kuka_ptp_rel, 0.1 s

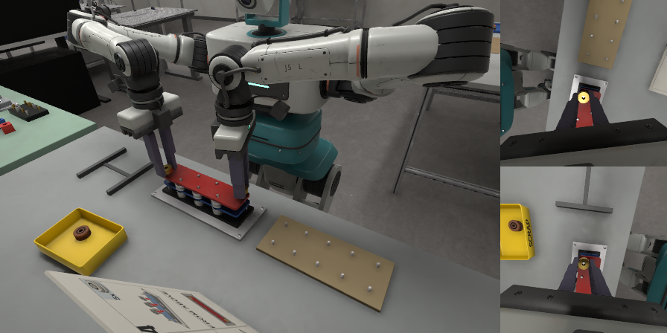R joints 114 31 -99 110 -69 87 -11, 390 -98 83, 0 0 -100, -100 5 0, 25. L joints 122 32 -105 116 115 -81 9, 361 102 82, 0 0 -100, 94 35 0, 25. Torso joints 266. Base. Camera 741 391 492, -66 -46 -60, -54 84 -5

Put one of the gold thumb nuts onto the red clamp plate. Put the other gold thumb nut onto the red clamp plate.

R: PTP_REL {A1 0.83, A2 -0.15, A3 -1.03, A4 -0.01, A5 0.51, A6 -0.77, A7 11.14}
R: GRIP(0.0)
L: PTP_REL {A1 -1.31, A2 0.38, A3 1.29, A4 -0.12, A5 -0.59, A6 -0.93, A7 -11.28}
L: GRIP(0.0)
